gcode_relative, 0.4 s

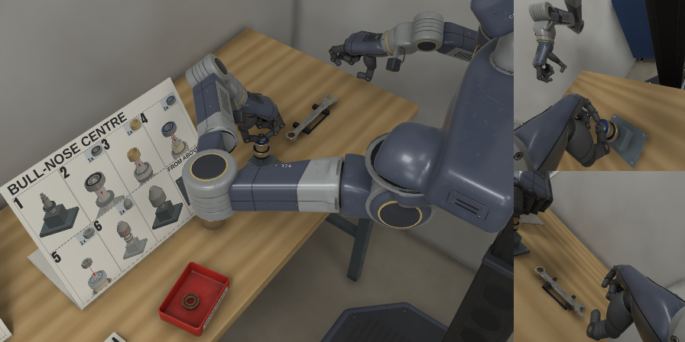R 428 -239 152, 27 -2 -96, 95 18 27, 28, tips 16 17 107, 16 77 107, 6 43 74, -10 40 66, -21 39 60. L 476 50 116, 0 1 -100, 50 87 1, 9, tips 18 -30 108, 18 -62 109, 7 -45 63, -10 -43 56, -22 -41 51. Base. Camera -100 815 1077, 41 -53 -75, -79 -61 0

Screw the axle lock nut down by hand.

T1 G91 G1 X0.2 Y0.3 Z0.0 A0.0 B0.0 C0.0 S28.0
T2 G91 G1 X0.3 Y1.7 Z0.7 A-0.3 B-0.1 C37.6 S17.1
T2 M100 (thumb) -1.8 3.6 -1.6
T2 M100 (index) -1.7 -5.6 -1.0
T2 M100 (middle) 0.0 0.6 8.2
T2 M100 (ring) 0.4 2.0 7.3
T2 M100 (little) 0.5 2.3 6.6
